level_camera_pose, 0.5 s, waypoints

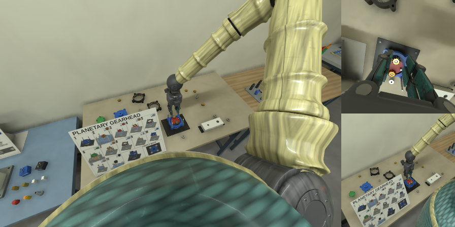R 21 664 519, -1 100 0, 93 0 36, 33. Base. Head -21 53. Camera 787, 0 80 60, 100 0 0
R505666380499600500593500536033 B500500500 E500500

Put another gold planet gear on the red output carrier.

R525663391500600500587500549042
